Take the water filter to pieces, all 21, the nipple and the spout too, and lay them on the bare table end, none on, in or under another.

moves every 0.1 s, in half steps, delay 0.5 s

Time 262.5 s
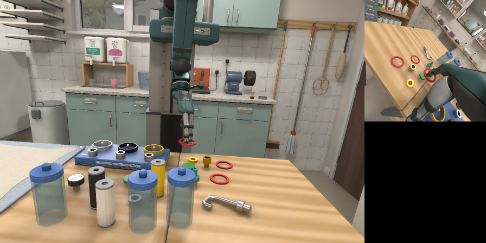C515 R511560432498600508522509403096t515487623i521609623m504633617e507419442

R568548477499488498500m500504497
R544552486499492498500m498504497
R521548494m497504497
R508534499m497503498
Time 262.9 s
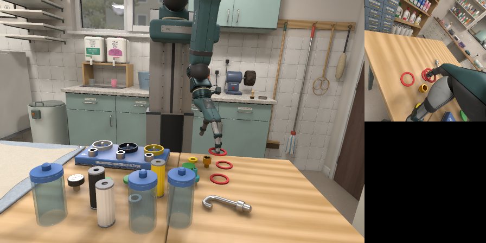C515 R530565425496600508537509408096t515487623i521609623m505634617e520423445

R503520501
hold
R500502500
hold
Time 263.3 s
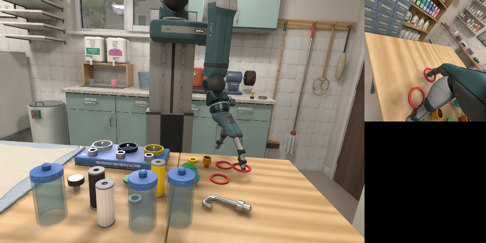C515 R543576420496600508545509411096t515487623i521609623m506635616e525434447

hold
R500498500m498502499
Ri500499500m499501499
R500496500i500501500m500501500
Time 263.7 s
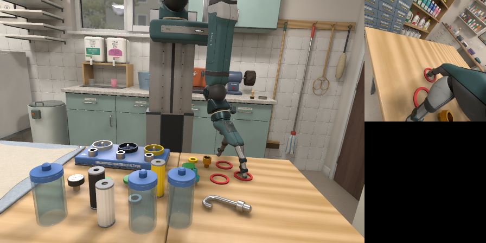C515 R543580420497600507545508411096t515487623i521610623m505635616e525437447

Rt500497499i500503499m500501500
R500496500
R500492500
R500476500i500499500m500492503
R498458501t500501500i500496501m500484506
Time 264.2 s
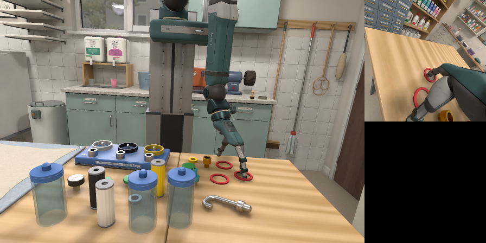C515 R543580420497600507545508411096t515487623i521610622m505634617e526437447

R504438505500498500500t500502501i501496502m499482507
R510424515500494500500t500503501i501497502m499483505
R521418533498490501500i500497502m500488503
R533420550497488499500m500492501
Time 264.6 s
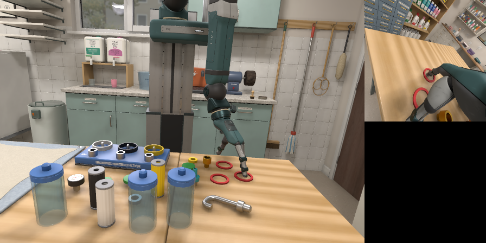C515 R543578420497600507545508411096t515485622i521612621m505635617e526434447

R543430563497484499500m500496500
R550440571497480499500
R554452578497478499500m500499500
R556460584497476499500
